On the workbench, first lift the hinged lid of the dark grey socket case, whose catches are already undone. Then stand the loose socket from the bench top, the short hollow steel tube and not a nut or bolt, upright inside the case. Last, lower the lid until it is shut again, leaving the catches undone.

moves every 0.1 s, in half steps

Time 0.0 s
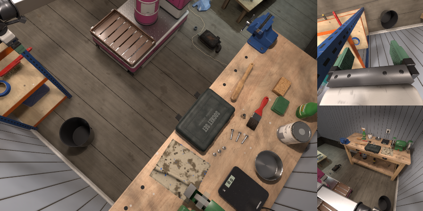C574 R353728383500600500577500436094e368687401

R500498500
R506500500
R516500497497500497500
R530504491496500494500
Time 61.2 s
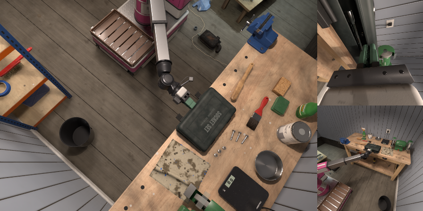C574 R570755319576512436509401492005e531750376

R497506501496500494500
R497506501497500495500
R497506501497500495500
R497506501497500495500
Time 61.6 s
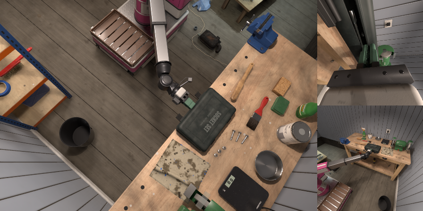C574 R570757320576508436506400495005e530753376

R499506502497500495500
R499506502497500495500
R499506502497500495500
R497504501
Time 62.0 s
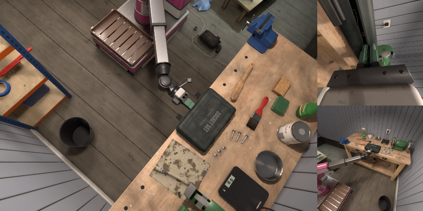C574 R570759320576504435503400498005e530757376

R497504501499500497500
R497502501499500497500
R497502501499500497500
R497502501499500497500
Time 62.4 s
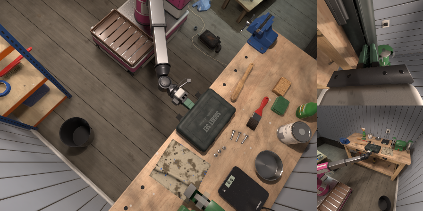C574 R570760320576502435501400499005e530759376

R497502501499500497500
R497502501499500497500
R497502501499500497500
R497496501500500500500
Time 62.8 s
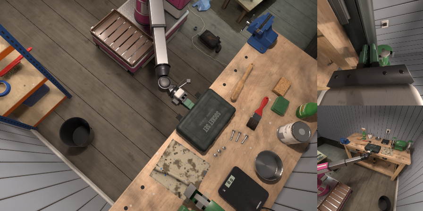C574 R570761320576499435499400500005e530760376

hold
hold
R497498501
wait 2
R497496501500500500515
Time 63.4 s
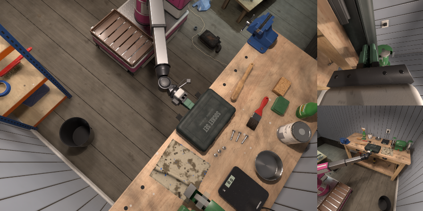C574 R570761320576500435500400500005e530760376

R497496501501500498509
hold
hold
hold
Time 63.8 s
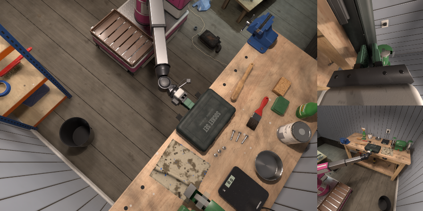C574 R570760320576500435499400500014e530760376

hold
R500498500500500500506
hold
hold
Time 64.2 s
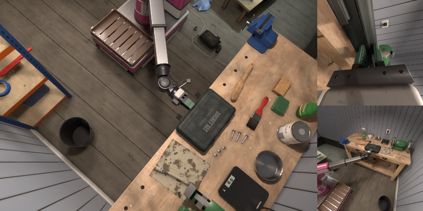C574 R570761320576500435499400500020e530760376

R497496501
hold
R495496503
R492498506
R488498511
R485496514500500500508
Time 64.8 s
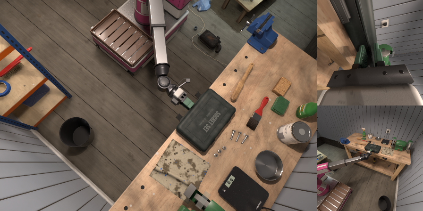C574 R569761321576500435499400500020e529760377

R482494515
R480494515500500500523
R475492519
R469490523500500500515
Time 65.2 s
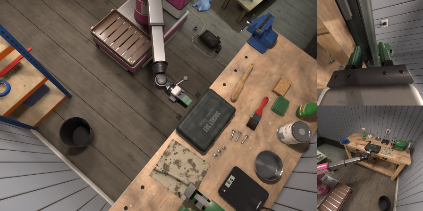C574 R565760324576500435499400500043e526759380

R465488528
R465488528500500500515
R465488528
R465488528498500499507
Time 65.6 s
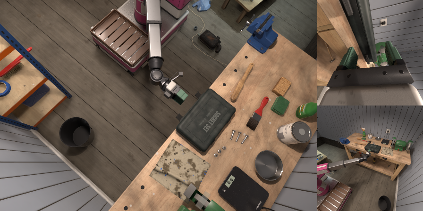C574 R558758329576500435500400500073e520758386

R469490523
R475490517500500500500
R486492510
hold
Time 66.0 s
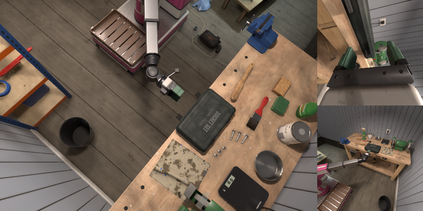C574 R554757333576500435500400500080e516757390

hold
hold
hold
hold
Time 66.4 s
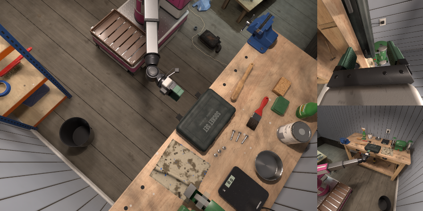C574 R554757333576500435500400500080e516757390

hold
hold
hold
hold
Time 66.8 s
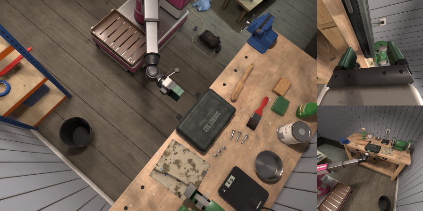C574 R554757333576500435500400500080e516757390

done
